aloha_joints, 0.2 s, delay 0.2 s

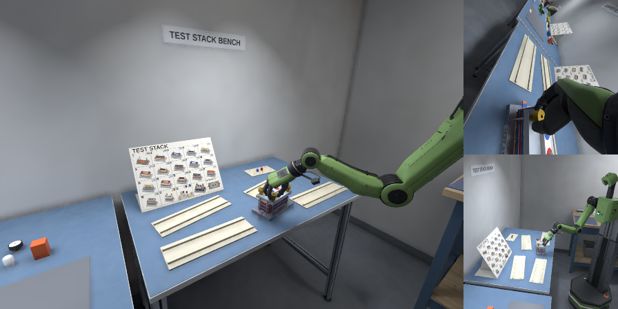R joints 24 1 88 -69 -35, 632 -183 112, 19 -36 -91, 89 46 0, 21, tips 15 27 125, 25 63 127, 6 64 127, -10 40 66. Torso joints 790. Base. Camera 539 613 559, 32 -89 -32, -94 -33 1
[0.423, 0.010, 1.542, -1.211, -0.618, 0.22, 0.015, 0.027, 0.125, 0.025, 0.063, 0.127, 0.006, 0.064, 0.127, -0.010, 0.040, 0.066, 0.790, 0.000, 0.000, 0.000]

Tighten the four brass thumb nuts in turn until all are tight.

[0.432, 0.015, 1.532, -1.223, -0.576, 0.03, 0.020, 0.067, 0.106, 0.021, 0.041, 0.117, 0.005, 0.044, 0.116, -0.010, 0.040, 0.063, 0.790, 0.000, 0.000, 0.000]
